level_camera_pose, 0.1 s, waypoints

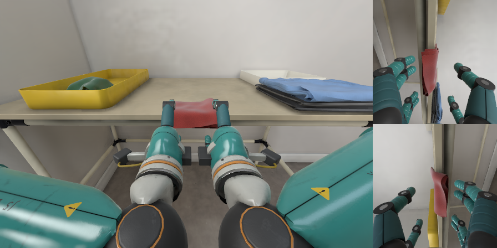R 67 151 280, 1 3 100, 0 100 -3, 78, tips 0 -48 145, 12 46 146, -12 47 146. L -33 152 282, 1 3 100, 0 -100 3, 77, tips 0 48 146, 12 -47 147, -12 -46 147. Base. Head 0 29. Camera 156, 0 48 88, 100 0 0
R517538320501503600500600497078t500500500i500500500m500500500 L492538320501503600500400503077t500500500i500500500m500500500 B500500500 E500500

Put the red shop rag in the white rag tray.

R517538320501496600500600504078 L492538321501496600500400496077 B501500500 E500505
